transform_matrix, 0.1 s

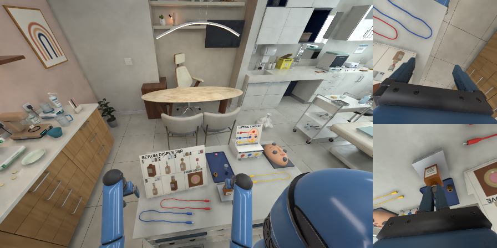R 358 -384 127, 31 -13 -94, 39 92 0, 11. L 471 197 144, 0 0 -100, 0 100 0, 94. Base. Camera 112 -26 900, 74 -24 -63, -31 -95 0
right matrix: -0.864 0.394 0.313 0.358 0.370 0.919 -0.135 -0.384 -0.341 -0.001 -0.940 0.127; gripper: 0.011
left matrix: -1.000 0.000 0.000 0.471 0.000 1.000 0.000 0.197 0.000 0.000 -1.000 0.144; gripper: 0.094
base: 0.000 0.000 0.000

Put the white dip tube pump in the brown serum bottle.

right matrix: -0.864 0.394 0.313 0.358 0.370 0.919 -0.133 -0.384 -0.340 0.001 -0.940 0.127; gripper: 0.041
